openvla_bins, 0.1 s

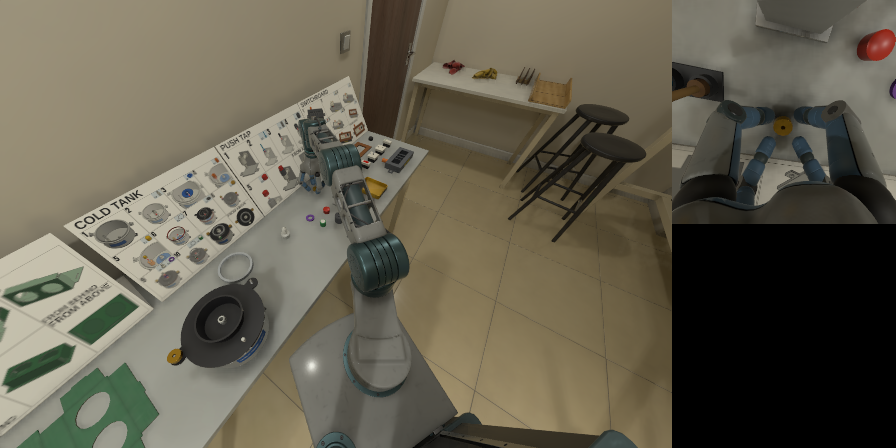R -91 -167 990, 0 64 77, -93 28 -24, 41, tips 0 -30 157, 31 0 158, 0 30 157, -30 0 157. Base. Camera 679, 0 -64 -77

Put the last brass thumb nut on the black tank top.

128 129 128 128 128 128 66 128 128 128 128 128 128 128 128 128 128 128 128 128 128 128
